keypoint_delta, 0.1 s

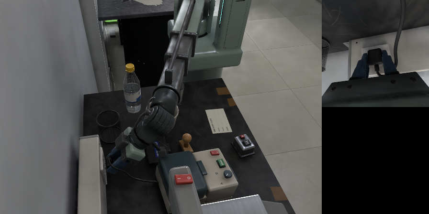R -148 723 484, -65 75 -12, 18 0 -98, 35. Camera 818, 0 70 71, 100 0 0

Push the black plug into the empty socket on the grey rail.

R487500498503496464491496532
